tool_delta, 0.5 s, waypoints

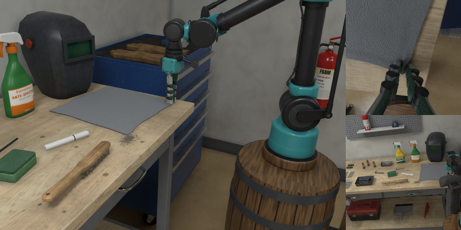R 17 449 1164, 0 100 0, 47 1 89, 12. Camera 1370, 2 41 91, 100 -5 0

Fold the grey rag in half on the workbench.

R500491502500500500493
